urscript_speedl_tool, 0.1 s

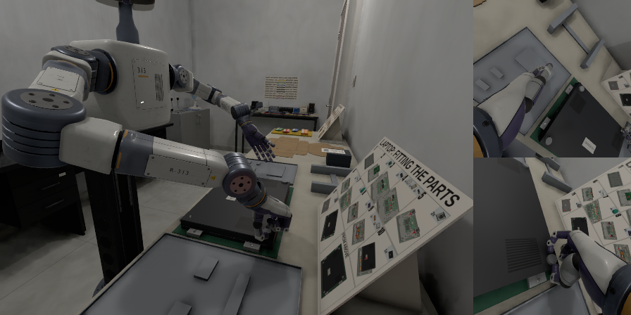R 89 363 500, 2 100 1, 85 -2 52, 6, tips 5 31 107, 30 60 108, 7 45 70, -10 41 63, -22 40 56. L 105 270 966, 1 50 -86, -70 -61 -37, 30, tips 56 -104 74, 27 -143 97, 4 -154 102, -18 -145 97, -40 -123 85. Base. Camera 380, 1 30 95, 100 -3 0

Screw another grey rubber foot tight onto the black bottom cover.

speedl(in_tool([0.000, 0.000, 0.000, 0.00, 0.00, 0.00]), a=5) # right
rq_move(255) # right
set_thumb([0.017, 0.004, -0.001]) # right
set_index([-0.009, -0.011, -0.004]) # right
set_middle([0.000, 0.000, 0.000]) # right
set_ring([0.000, 0.000, 0.000]) # right
set_little([0.000, 0.000, 0.000]) # right
speedl(in_tool([0.000, 0.000, 0.000, 0.00, 0.00, 0.00]), a=5) # left
rq_move(177) # left
set_thumb([0.000, 0.000, 0.000]) # left
set_index([0.000, 0.000, 0.000]) # left
set_middle([0.000, 0.000, 0.000]) # left
set_ring([0.000, 0.000, 0.000]) # left
set_little([0.000, 0.000, 0.000]) # left
set_base([0.000, 0.000, 0.00])
